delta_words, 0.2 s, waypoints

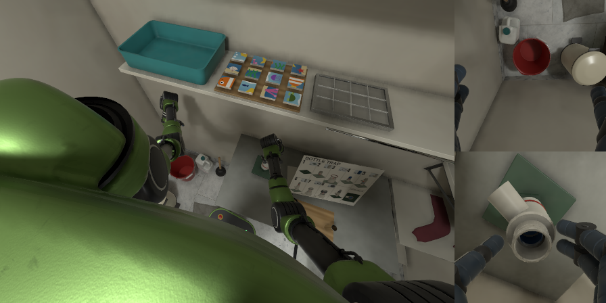R 269 869 390, -3 100 -3, -96 -4 -28, 55, tips 0 -37 145, 12 35 146, -12 35 146. L -343 830 566, 0 100 0, -45 0 -89, 126, tips 0 75 145, 12 -74 147, -12 -74 147. Base. Camera 1029, 0 89 45, 100 0 0

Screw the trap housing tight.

R away 1 tipaway 1 ccw 34 open 1t500499500i500500500m500500500 L right 0 B500500500
